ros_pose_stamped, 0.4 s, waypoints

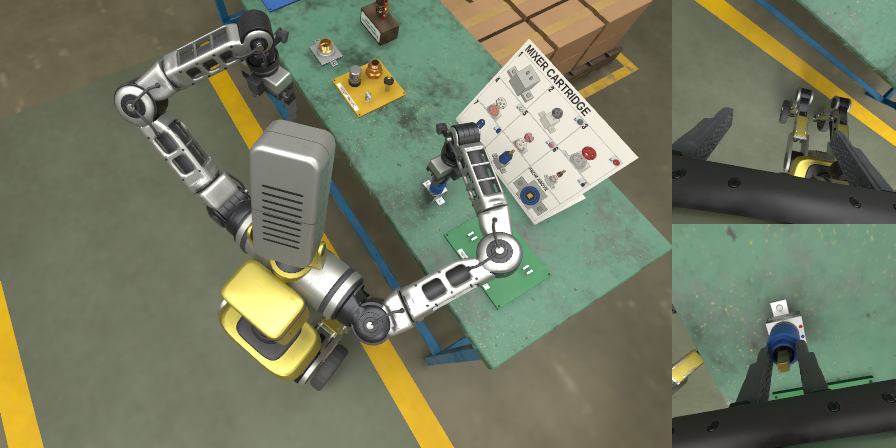R 497 -138 79, -2 0 -100, 93 -37 -2, 28. L 295 275 288, 0 0 -100, 0 -100 0, 110. Base. Camera -89 -230 1048, 28 23 -93, 62 -78 -1
right_pose: {position: {x: 0.4969, y: -0.1377, z: 0.0788}, orientation: {x: -0.827, y: -0.562, z: 0.006, w: 0.006}}
right_gripper: {position: 0.0276}
left_pose: {position: {x: 0.2953, y: 0.2755, z: 0.2879}, orientation: {x: 1.000, y: 0.000, z: 0.000, w: 0.000}}
left_gripper: {position: 0.1100}
base: {forward: 0.0000, left: 0.0000, turn_left: 0.000}

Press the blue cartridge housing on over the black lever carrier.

right_pose: {position: {x: 0.4966, y: -0.1377, z: 0.0736}, orientation: {x: -0.827, y: -0.562, z: 0.007, w: 0.006}}
right_gripper: {position: 0.0011}
left_pose: {position: {x: 0.2952, y: 0.2754, z: 0.2879}, orientation: {x: 1.000, y: 0.000, z: 0.000, w: 0.000}}
base: {forward: -0.0001, left: 0.0000, turn_left: 0.000}
